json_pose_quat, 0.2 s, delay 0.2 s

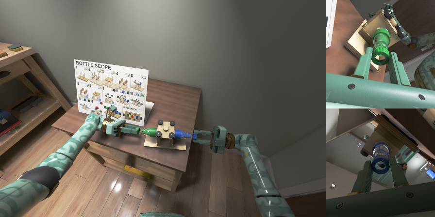R 452 -132 828, 13 99 -6, -65 4 -76, 31. L 472 148 827, -11 -99 -8, -77 3 64, 30. Base. Head 3 48. Camera 160 4 1333, 67 3 -74, 5 -100 0
{"right": {"position": [0.452, -0.132, 0.828], "rotation": [0.658, -0.665, 0.295, 0.192], "gripper": 0.031}, "left": {"position": [0.472, 0.148, 0.827], "rotation": [0.628, 0.648, -0.349, 0.252], "gripper": 0.030}, "base": [0.000, 0.000, 0.000], "head": [0.052, 0.833]}

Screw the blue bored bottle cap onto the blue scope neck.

{"right": {"position": [0.454, -0.128, 0.827], "rotation": [0.658, -0.665, 0.297, 0.194], "gripper": 0.030}, "left": {"position": [0.471, 0.144, 0.826], "gripper": 0.029}}
